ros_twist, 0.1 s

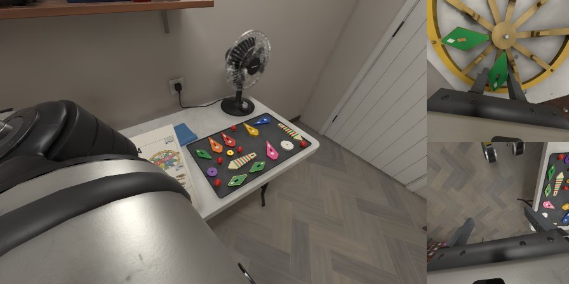R 385 -120 1138, 0 0 -100, 0 100 0, 110. L -124 735 782, 0 0 -100, -74 -67 0, 41. Base. Head 49 46. Camera 93 61 1272, 46 52 -72, 75 -66 0

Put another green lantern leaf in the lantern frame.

right_twist: {linear: {x: 0.000, y: 0.000, z: 0.000}, angular: {x: 0.00, y: 0.00, z: 0.00}}
right_gripper: {position: 0.110}
left_twist: {linear: {x: 0.000, y: 0.000, z: 0.000}, angular: {x: 0.00, y: 0.00, z: 0.00}}
left_gripper: {position: 0.001}
cmd_vel: {linear: {x: 0.000, y: 0.000}, angular: {z: 0.00}}
head: {pan: 0.00, tilt: 0.00}
